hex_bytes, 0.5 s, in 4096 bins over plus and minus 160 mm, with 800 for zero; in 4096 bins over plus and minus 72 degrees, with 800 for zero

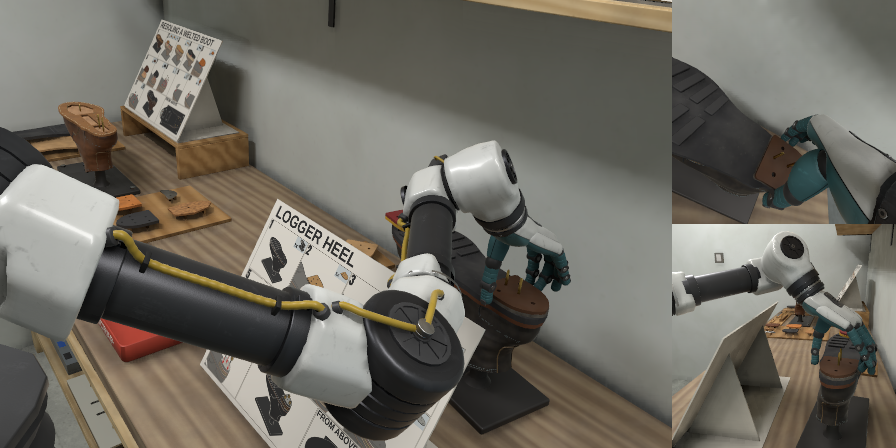R 273 457 750, 1 100 1, 87 -2 49, 76, tips 13 -1 125, 21 89 126, 4 90 125, -12 107 122, -28 104 102. Base. Camera 658, 2 44 90, 100 -4 0

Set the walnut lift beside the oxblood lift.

8008008008008008007777F98CE7FF8007BA7FE8007B47F8800800800800800800800800800
